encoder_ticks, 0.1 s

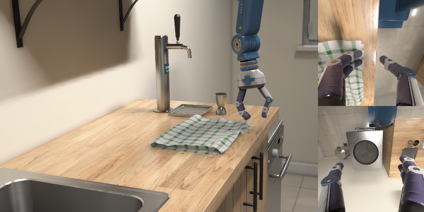R joints 165 1 84 -1 -79 -90, 532 -231 1335, 0 0 -100, 0 100 0, 126, tips 0 -75 146, 12 74 147, -12 74 147. L joints 136 16 127 -50 -23 34, 376 289 960, -16 8 -98, -98 5 17, 40, tips 0 29 145, 12 -28 147, -12 -28 147. Torso joints 838. Camera 76 1709 1340, 40 -88 -23, -91 -41 -4
3920,2062,3008,2034,1148,1021,126,0,-75,146,12,74,147,-12,74,147,3595,2233,3489,1485,1781,2438,40,0,29,145,12,-28,147,-12,-28,147,838

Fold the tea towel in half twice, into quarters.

3921,2061,3009,2035,1147,1021,126,0,-75,146,12,74,147,-12,74,147,3570,2071,3463,1667,1801,2428,40,0,30,145,12,-28,147,-12,-28,147,838
